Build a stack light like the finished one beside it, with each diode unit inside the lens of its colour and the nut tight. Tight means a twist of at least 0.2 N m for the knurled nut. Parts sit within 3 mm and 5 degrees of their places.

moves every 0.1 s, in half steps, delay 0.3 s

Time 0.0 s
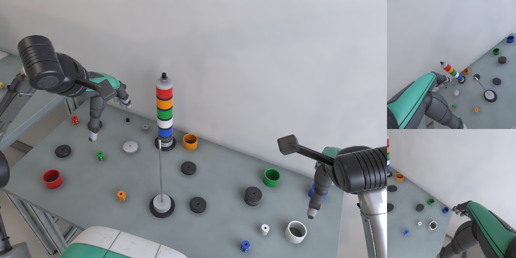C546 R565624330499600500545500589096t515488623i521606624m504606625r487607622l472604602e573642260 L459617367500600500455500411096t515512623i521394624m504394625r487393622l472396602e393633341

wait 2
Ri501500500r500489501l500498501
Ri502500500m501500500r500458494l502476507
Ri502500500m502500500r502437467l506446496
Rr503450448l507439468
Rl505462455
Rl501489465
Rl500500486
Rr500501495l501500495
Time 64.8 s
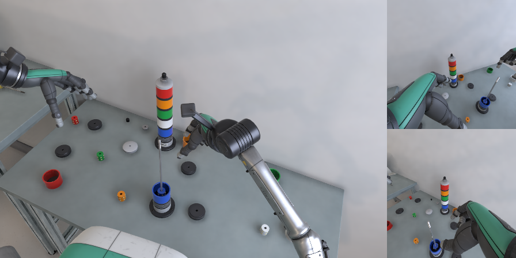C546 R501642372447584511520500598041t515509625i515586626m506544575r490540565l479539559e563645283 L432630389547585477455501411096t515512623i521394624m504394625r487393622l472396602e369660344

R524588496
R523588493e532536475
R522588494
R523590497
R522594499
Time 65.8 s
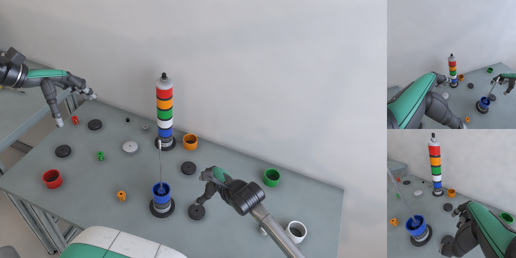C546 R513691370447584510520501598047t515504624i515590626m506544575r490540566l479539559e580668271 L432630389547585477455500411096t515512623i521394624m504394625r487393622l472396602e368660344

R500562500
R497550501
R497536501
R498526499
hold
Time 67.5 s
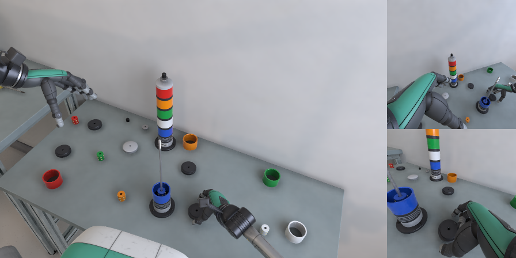C546 R513717370447584510520501598047t515504624i515590626m506544575r490540566l479539559e582678270 L432630389547585477455500411096t515512623i521394624m504394625r487393622l472396602e369660344

hold
R500502500
hold
hold
hold
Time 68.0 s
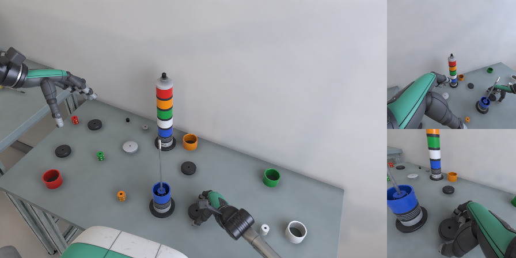C546 R513719370448584510520501598047t515504624i515590626m506544575r490540566l479539559e582678270 L432630389547585477455500411096t515512623i521394624m504394625r487393622l472396602e369660344

Rt500506500i500496500
hold
Rt500506500i500496500
Rt500504500i500496500
Rt500504500i500496500
Ri500496500
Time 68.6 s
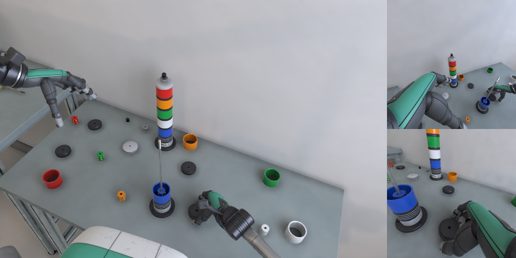C546 R513719370448584510520501598041t515509624i515586626m506544575r490540566l479539559e582678270 L432630389547585477455501411096t515512623i521394624m504394625r487393622l472396602e369660344

Rt500503500i500495500
Rt500503500
Rt500501500i500498500
Rt500506500i500495500m500500498r500500499l500500499
Rt500508499i500492499m500500497r500500497l501500497
Rm500500497
Rt501510499i501491499m500500497r500500497l501500497
R498496499t500510499m500500497r500500497l500500498
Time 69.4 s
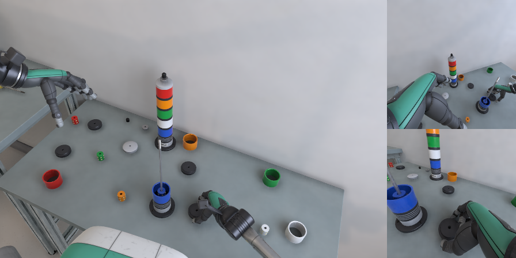C546 R513719370448584510520501598034t515513624i515581626m506544574r490540565l479539559e582678270 L432630389547585477455501411096t515512623i521394624m504394625r487393622l472396602e369660344

R498494499m500500497l500500498
R500490500m500500497r499500497l500500498
R500488500
R500486500m500500497r500501497l500501498
R498486499
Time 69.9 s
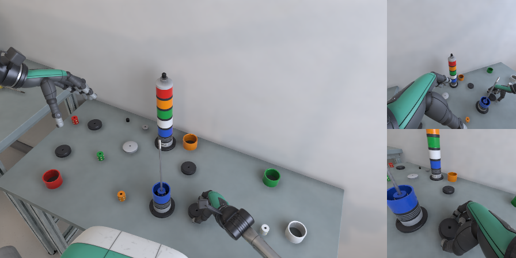C546 R513719370448584510520501598033t515514624i515580625m506544569r491540561l479539555e582678270 L432630389547585477455500411096t515512623i521394624m504394625r487393622l472396602e369660344

R499486497m500500497r500501498l500501498
R499484497
R500488500
Rt501509499m500501499r500501499l500501499
R500498500
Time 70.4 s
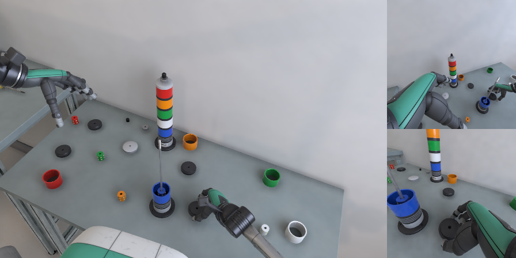C546 R513716370447584510520501598033t515514624i515580625m506544565r490541557l479540552e582677270 L432630389547585477455501411096t515512623i521394624m504394625r487393622l472396602e369660344

hold
hold
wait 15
R500492500
R500482500
R500468500
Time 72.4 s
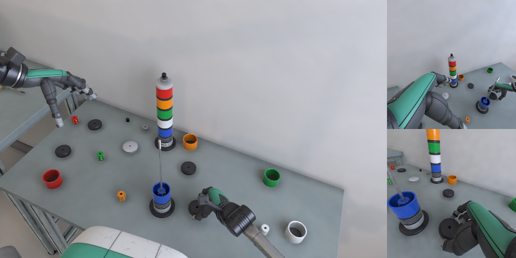C546 R513714370448584510520501598033t515514624i515580625m506545563r490542556l478541551e582677270 L432630389547585477455500411096t515512623i521394624m504394625r487393622l472396602e369660344

R498456499
R499440497
R499428497
R496422500e492466505
R491422504
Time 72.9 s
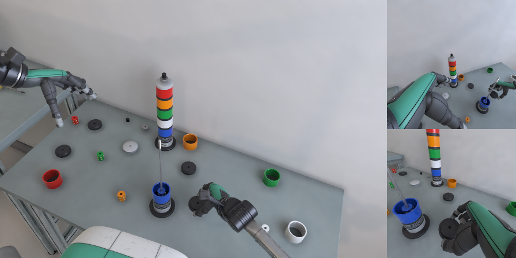C546 R513707370447584510520501598033t515514624i515580625m506545563r490542556l478541551e582675270 L432630389547585477455500411096t515512623i521394624m504394625r487393622l472396602e369660344

R491424504
R490424501
R489424498
R489424498
R489424498e483464509
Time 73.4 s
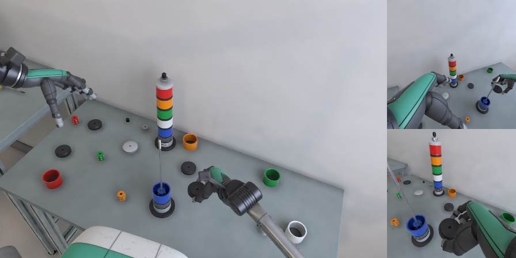C546 R511687370448585510520501598033t515514624i515580625m506545563r490542556l478541551e580667272 L432630389547585477455500411096t515512623i521394624m504394625r487393622l472396602e369660344

R488424500
R488424500
R487430502
R490428505
R491424504
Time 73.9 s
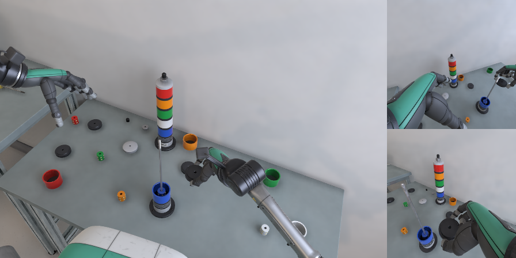C546 R509669370448584511520500598033t515514624i515580625m506545563r490542556l478541551e576658275 L432629389547585477455501411096t515512623i521394624m504394625r487393622l472396602e368659343

R491424499
R489424498
R486428501
R481434505e462462512
R471446506
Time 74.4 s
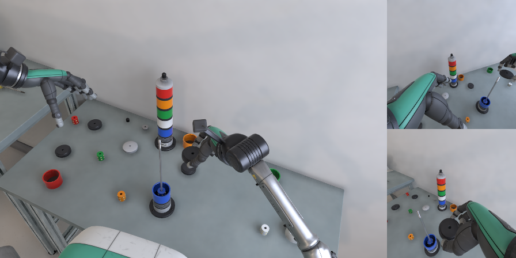C546 R506648371448585510520501598033t515514624i515580625m506545563r490542556l478541551e569651280 L432630389547585477455501411096t515512623i521394624m504394625r487393622l472396602e368660344

R459458506
R445470507
R437482509
R437494511
R447502510
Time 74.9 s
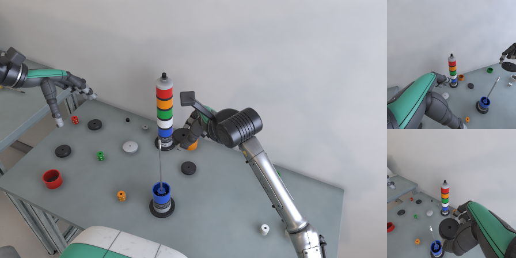C546 R498633373448585510520501598033t515514624i515580625m506545563r490542556l478541551e559642284 L432630389547585477455501411096t515512623i521394624m504394625r487393622l472396602e369660344

R466512506
R485520502
R496524500
R498520499
R500510500
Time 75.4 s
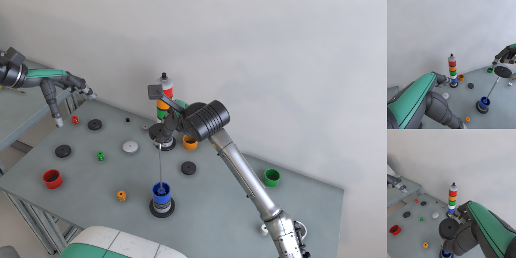C546 R485634375448585510520501598033t515514624i515580625m506545563r490542556l478541551e551639289 L432630389547585477455500411096t515512623i521394624m504394625r487393622l472396602e369660344

R500504500
hold
hold
hold
hold
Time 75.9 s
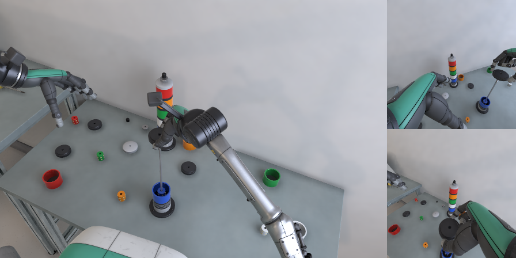C546 R485637375448584511520500598033t515514624i515580625m506545563r490542556l478541551e553640289 L432630389547585477455501411096t515512623i521394624m504394625r487393622l472396602e369660344

R498502499
R499504497
R501506498
R500506500t502509499i500491499r499501500
R500508500
R500506500
hold
R501500498
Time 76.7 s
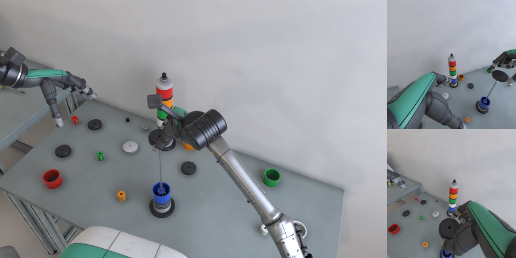C546 R485639375448584510520500598033t515514624i515580625m506545563r490542556l478541551e553641289 L432630389547585477455501411096t515512623i521394624m504394625r487393622l472396602e369660344

hold
Rt499509499
R500500500
R500504500
R500510500
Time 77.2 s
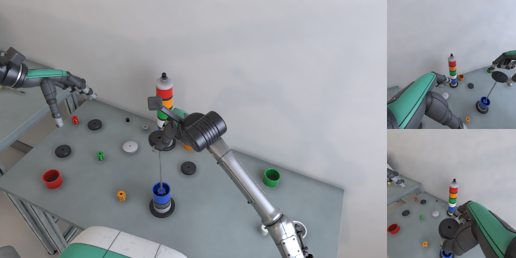C546 R485640375448584510520501598033t516514624i515580625m506545563r490543556l478541551e554641289 L432630389547585477455501411096t515512623i521394624m504394625r487393622l472396602e369660344

R500518500
R501526498
R501536498
R501542498e516510493
R500544500
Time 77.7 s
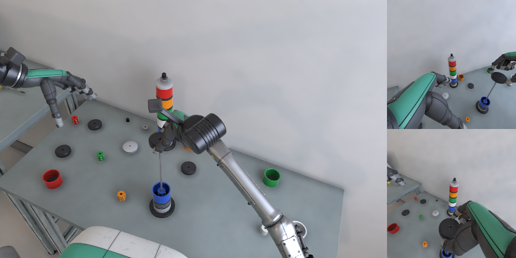C546 R485642375447584510520501598033t515514624i515580625m506545563r490543556l478541551e555642289 L432630389547585477455501411096t515512623i521394624m504394625r487393622l472396602e369660344

R500544500
R501542498
R499544497
R499546497
R501548498
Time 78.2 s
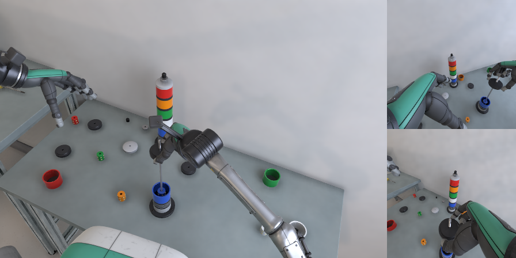C546 R485653375447584510520501598033t515514624i515580625m506545563r490543556l478541551e559646288 L432630389547585477455500411096t515512623i521394624m504394625r487393622l472396602e369660344

R499548497
R498544499
R498544499
R500546500
R500548500
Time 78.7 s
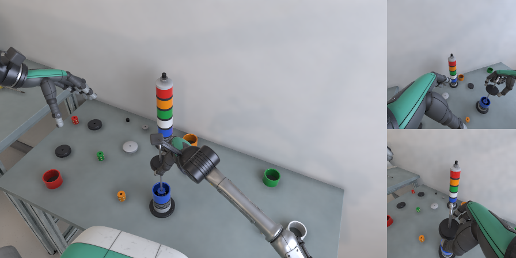C546 R485665375448584511520500598033t515514624i515580625m506545563r490543556l478541551e563651287 L432630389547585477455500411096t515512623i521394624m504394625r487393622l472396602e369660344

R499548502
R500546500e507510500
R500546500
R498544499
R499548502
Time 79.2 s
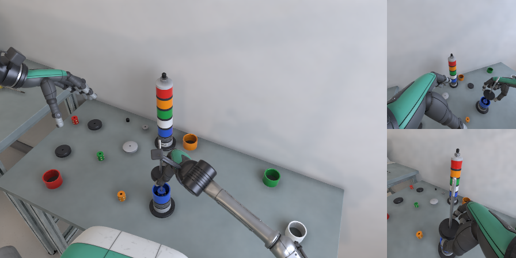C546 R485678375448585510520500598033t515514624i515580625m506545563r490543556l478541551e566655287 L432630389547585477455500411096t515512623i521394624m504394625r487393622l472396602e369660344

R499538502
R500532500
R499526497
R498520499
R500514500
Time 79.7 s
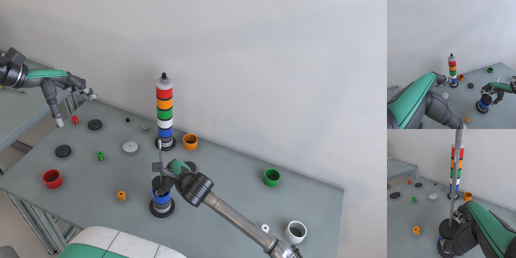C546 R485690376447584510520501598034t514514624i514579625m506545563r490543556l478541551e567659288 L432630389547585477455500411096t515512623i521394624m504394625r487393622l472396602e368660343

R500508500
hold
hold
Rt500510499i502492499
hold
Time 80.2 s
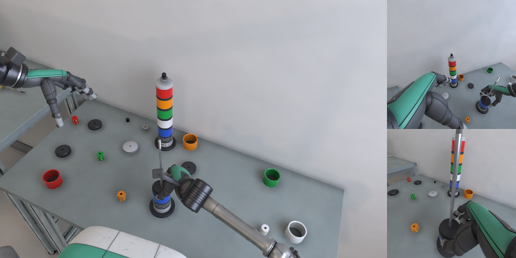C546 R485695375447584510520501598034t514514624i514579625m506545563r490543556l478541551e568661288 L432630389547585477455500411096t515512623i521394624m504394625r487393622l472396602e368660343

Rt500507500i501494500
Rt500502500i499498500
Rt501499500i499500500
Rt501499500i500501500
Rt501498500i500502500
